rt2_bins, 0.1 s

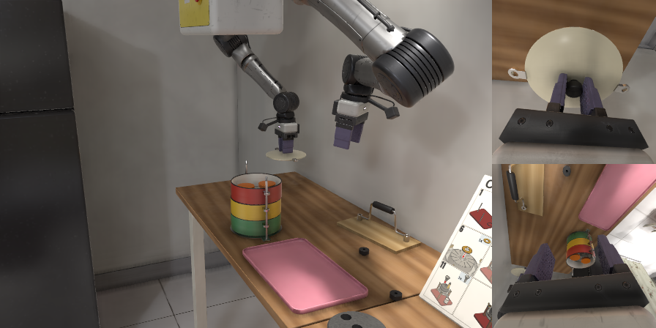R 240 -205 305, -8 11 -99, -81 -59 0, 70. L 340 327 152, 0 0 -100, 8 100 0, 25. Base. Camera -415 -1140 562, 36 89 -27, 93 -38 -1

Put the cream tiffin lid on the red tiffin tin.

0 128 128 128 128 128 128 65 117 121 141 128 128 128 255 128 128 128
